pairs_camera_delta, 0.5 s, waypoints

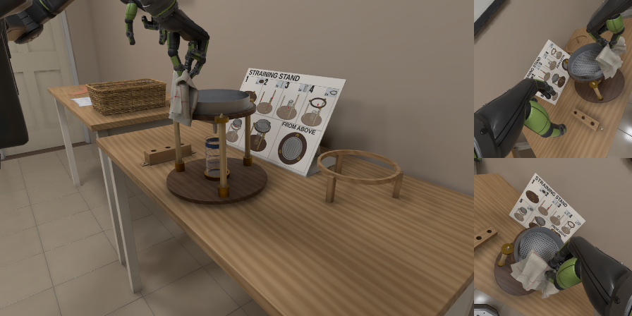R -112 -196 727, 1 93 38, 75 -25 61, 0, tips 15 31 123, 22 43 123, 4 42 123, -10 43 56, -22 42 51. L -256 -337 892, 1 93 38, -100 4 -8, 67, tips 15 -6 124, 24 -88 125, 7 -88 126, -10 -41 66, -21 -39 60. Base. Camera 395, -1 -93 -38

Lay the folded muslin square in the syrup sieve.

R: position x=+28 y=+5 z=+28 rotation rx=+0.1 ry=+0.0 rz=-0.1 thumb thumb_x=+1 thumb_y=+13 thumb_z=-4 index index_x=-2 index_y=-4 index_z=-2 middle middle_x=+1 middle_y=-4 middle_z=-2 ring ring_x=+0 ring_y=+0 ring_z=+0 little little_x=+1 little_y=-1 little_z=+0 | L: position x=+0 y=+0 z=+0 grip=+1 thumb thumb_x=+0 thumb_y=+0 thumb_z=+0 middle middle_x=+0 middle_y=-1 middle_z=+1 little little_x=-1 little_y=+0 little_z=-1 | base forward=+0 left=+0 turn_left=+0.0
